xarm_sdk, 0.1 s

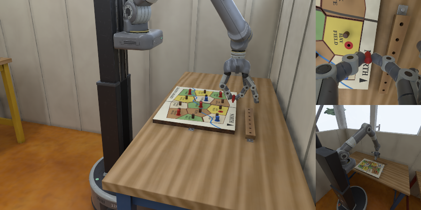R 602 -206 104, 3 0 -100, 100 5 3, 8, tips 0 -18 175, 30 95 176, 0 14 178, -30 94 176. Base. Camera 586 -1351 517, -27 88 -39, 96 29 1
arm.set_servo_cartesian([602.5, -206.3, 103.5, 178.4, 0.0, 92.9])
arm.set_gripper_position(46)
arm.move_thumb(0.0, -17.6, 175.3)
arm.move_index(30.3, 94.8, 176.5)
arm.move_middle(0.0, 13.9, 177.9)
arm.move_ring(-30.3, 94.4, 175.9)
base.move(0.0, 0.0, 0.0)

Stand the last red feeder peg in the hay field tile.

arm.set_servo_cartesian([565.2, -215.1, 97.4, 178.4, 0.0, 92.9])
arm.set_gripper_position(0)
arm.move_thumb(0.0, -6.9, 171.2)
arm.move_index(30.3, 95.4, 176.1)
arm.move_middle(0.0, -3.2, 170.8)
arm.move_ring(-30.3, 94.4, 175.8)
